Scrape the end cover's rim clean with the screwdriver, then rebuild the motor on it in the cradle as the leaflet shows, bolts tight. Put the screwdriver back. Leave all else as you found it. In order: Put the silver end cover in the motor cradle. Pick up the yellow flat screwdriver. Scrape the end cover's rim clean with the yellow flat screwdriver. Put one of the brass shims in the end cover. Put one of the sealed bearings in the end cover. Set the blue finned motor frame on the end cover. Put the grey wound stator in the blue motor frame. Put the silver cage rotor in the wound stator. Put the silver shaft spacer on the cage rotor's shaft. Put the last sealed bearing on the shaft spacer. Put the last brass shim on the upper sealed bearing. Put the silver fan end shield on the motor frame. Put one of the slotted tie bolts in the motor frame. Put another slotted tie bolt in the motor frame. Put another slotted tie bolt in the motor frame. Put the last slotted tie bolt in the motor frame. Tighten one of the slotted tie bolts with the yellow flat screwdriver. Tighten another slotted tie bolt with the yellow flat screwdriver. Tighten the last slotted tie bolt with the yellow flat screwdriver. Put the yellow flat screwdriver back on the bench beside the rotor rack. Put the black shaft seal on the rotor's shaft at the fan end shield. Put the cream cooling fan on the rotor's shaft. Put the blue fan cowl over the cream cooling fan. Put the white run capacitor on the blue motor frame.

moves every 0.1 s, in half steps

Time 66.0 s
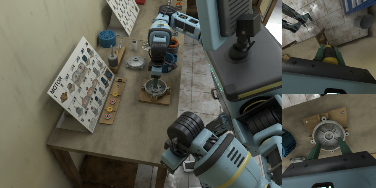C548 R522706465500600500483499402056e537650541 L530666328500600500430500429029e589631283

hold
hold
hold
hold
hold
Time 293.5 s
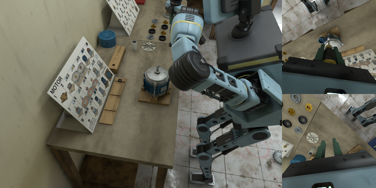C548 R550673556500600500565500424024e612637597 L544659458493600506426499433029e538608378

L498506501
L498508501
L501508502
L501508504
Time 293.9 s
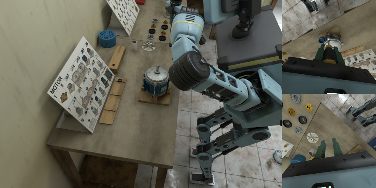C548 R550672556500600500565500424024e612637597 L544659458493600506426498433029e538608378

L504508505
L504508505
L505508507
L505508507
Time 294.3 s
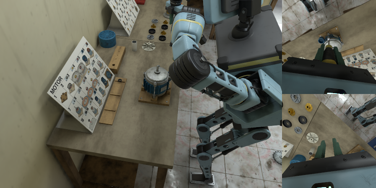C548 R550673556500600500565500424024e612637597 L545659459491600504426496433029e538607380

L507508506
L507508508
L507508508
L508508510
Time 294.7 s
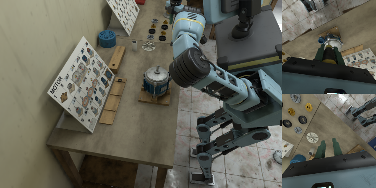C548 R550672556500600500565500424024e612637597 L545659459490599504426495432029e539606381

L510508509
L510508509
L509508507
L509508507503504492500
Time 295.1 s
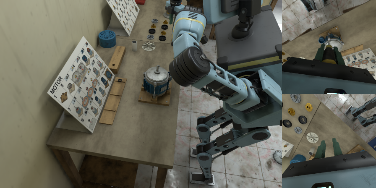C548 R550672556500600500565500424024e612637597 L546659460489599504426495432029e539606381

L503508503503512492500
L497508499505520491500
L495508498505524491500
L495510498503526492500
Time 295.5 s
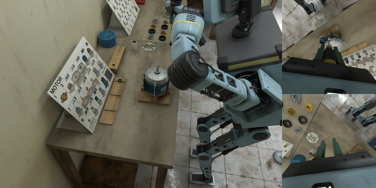C548 R550672556500600500565500424024e612637597 L545659459492599506418496443029e538608380

L495510498502526495500
L495510498502524495500
L495510498500524496500
L495508498501524497500e494512491
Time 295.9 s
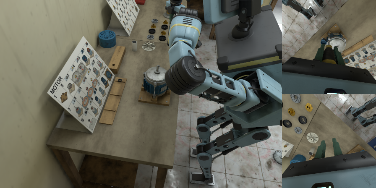C548 R550672556500600500565500424024e612637597 L543659458494600507409498459029e536612378

L497508499501524497500e495510493
L497508499499524498500
L496508500499524498500
L496510500499524496500
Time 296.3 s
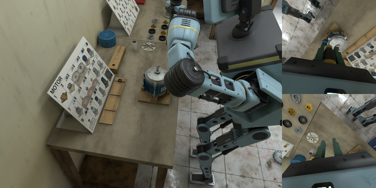C548 R550673556500600500565500424024e612636597 L543659457495600508403497475029e535613377

L494508502496526495500
L492508507493530494500
L490508513489538494500e495500526
L489510515485546495500e496496538
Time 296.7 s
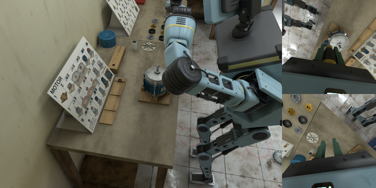C548 R550672556500600500565500424024e612637597 L541659459499600502400499499029e534614380

L491510516484558498500e491506549
L491512516484568498500e489514548
L492512512489576500500
L493514505496576500500
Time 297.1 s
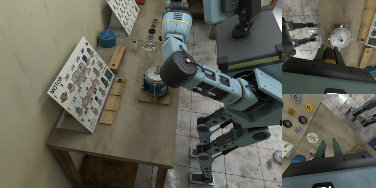C548 R550673556500600500565500424024e612637597 L539659461498600493412502548029e532616389

L496514501500548500500
L498514501500518500500
hold
hold
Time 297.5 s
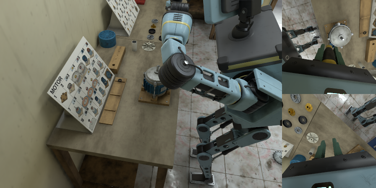C548 R550672556500600500565500424024e612637597 L539659461497600494419501559029e531618389

L496514501500538500500e496510500
L496514501500572500500e501498497
L495514504500584500500e499502498
L497514503498586501500e493516503
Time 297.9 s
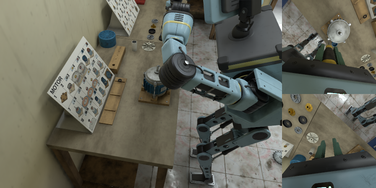C548 R550672556500600500565500424024e612637597 L539659462495600496456501590029e531617389

L498514505498588501500e488526503
L498514505497588499500e493514494
L498514505499588498500e499504492
L499514503500582500500e495512493
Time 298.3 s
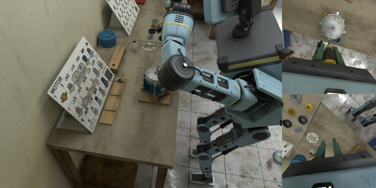C548 R550673556500600500565500424024e612637597 L538659462493600500516501599029e530619388

L501514502498554501500
hold
hold
hold
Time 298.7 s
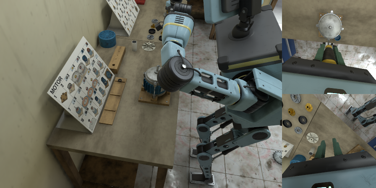C548 R550673556500600500565500424024e612636597 L538659463493600501529501596029e530620388

L499512498499494498500
L499508498499482498500
L499498498497484499500
L500488500
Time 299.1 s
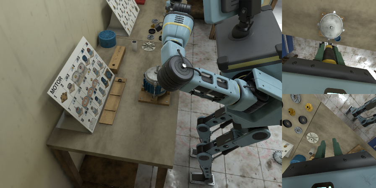C548 R550673556500600500565500424024e612636597 L538658463493600500520502598029e530620388

L499480498
L501480497500494500500
L500482500500466500500e511478500
L500484500500434500500e516468502
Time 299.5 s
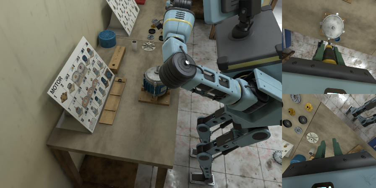C548 R550673556500600500565500424024e612637597 L538654462493600498502502600029e532617389

L499486498500412500500e518466501
L498484494500402500500e519466499
L496486491500400500500e519468494
L494488490500398500500e519470493
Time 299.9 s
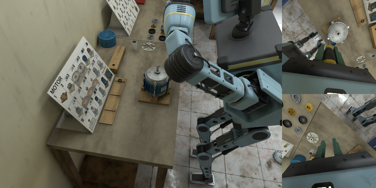C548 R550672556500600500565500424024e612637597 L538651461496600494434502575029e536609389

L493490488500398500500e520472490
L493492488500398500500e519474488
L493494488500398500500e518476486
L489496489500398500500e519476488
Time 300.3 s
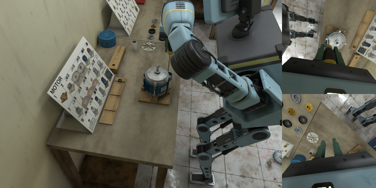C548 R550672556500600500565500424024e612636597 L536649459501600493400502507029e540603386

L486500493500398500500e509490490
L485500495500398500500e501500491
L487502499500398500500e496506491
L485502500500398500500e497506488
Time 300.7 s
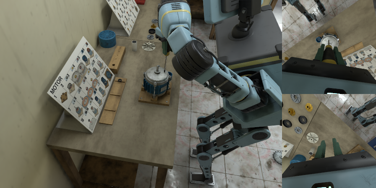C548 R550673556500600500565500424024e612636597 L532650458506600496424502435029e541602384

L485504500500398500500e493512488
L485504500501398502500e495508487
L483504500501398502500e496508489
L484504502500398500500e496510489
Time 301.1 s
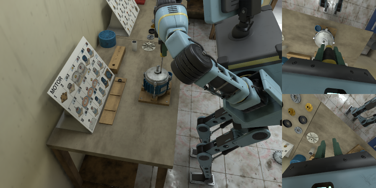C548 R550673556500600500565500424024e612636597 L528651458506600501492502400029e540604382

L484506502502398499500e498506490
L484504502500398500500e504496490
L484502502500398500500e503496492
L482504503500398500500e504496494
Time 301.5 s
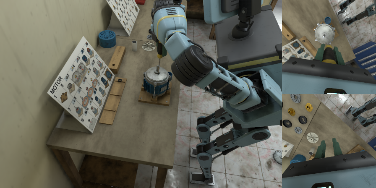C548 R550672556500600500565500424024e612636597 L524652458504600506565502424029e540604380

L481506501500402500500e500502496
L483504500501410502500
L487502501501426502500
L494500500500446500500
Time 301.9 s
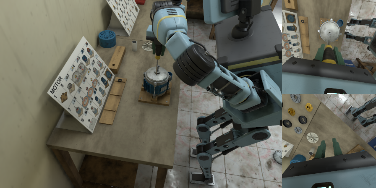C548 R550672556500600500565500424024e612637597 L521652458499600507597502476029e541603380

L496502501500472500500
L498500501500492500500
L500500500
hold
hold
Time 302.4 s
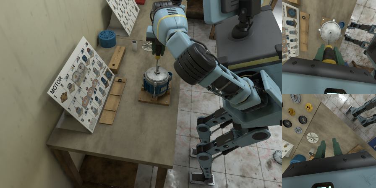C548 R550673556500600500565500424024e612637597 L521653458499600507599502484029e542602380

L498504484500496500500
L494508470499490498500
L493516466501488497500
L494522470500490500500
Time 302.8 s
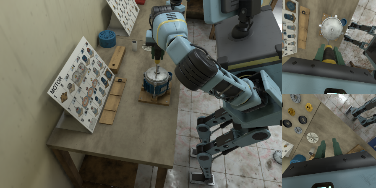C548 R550672556500600500565500424024e612637597 L520656452499600507600501491029e542603375

L495524483500494500500
L498522494500506500500
L502514499500548500500e488516498
L506510500500594500500e481526501
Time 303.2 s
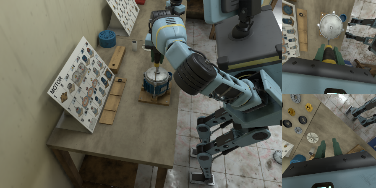C548 R550672556500600500565500424024e612637597 L520658450500600507595502468029e541606372

L506510498499614498500e476536499
L505510496499618498500e475538501
L504510494499618498500e476536505
L504510494499618498500e479534506
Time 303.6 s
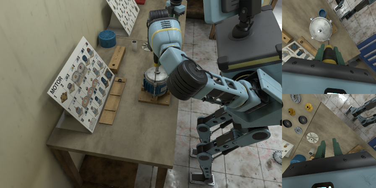C548 R550673556500600500565500424024e612636597 L521658450506600504535501406029e536612373

L501510493499618498500e480532510
L500510494499618498500e480534510
L497510493499618498500e483530511
L497512493499618498500e485528510
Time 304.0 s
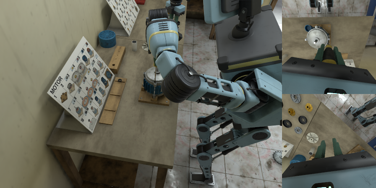C548 R550673556500600500565500424024e612637597 L521658449506600497449501414029e533618375

L496512495500618500500e486528508
L494512496499620498500e487526510
L493512499499620498500e487528510
L493512499499618498500e488528507
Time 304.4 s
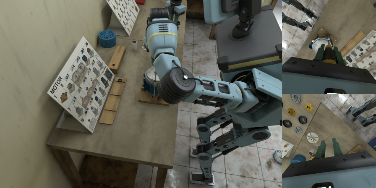C548 R550673556500600500565500424024e612636597 L520658448502600493401501486029e530623377

L494512500499618498500e489528504
L492512501499618498500e491524504
L493512503499618498500e492524501
L493512505499618498500e491528499
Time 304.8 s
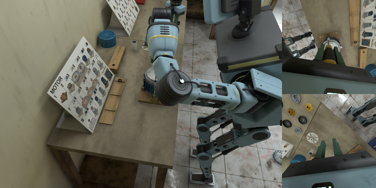C548 R550673556500600500565500424024e612637597 L519658448496600494426501567029e529627378

L496512506499618498500e492526497
L496512506499620498500e493524499
L499512507499620498500e492528497
L499512507499618498500e492528497
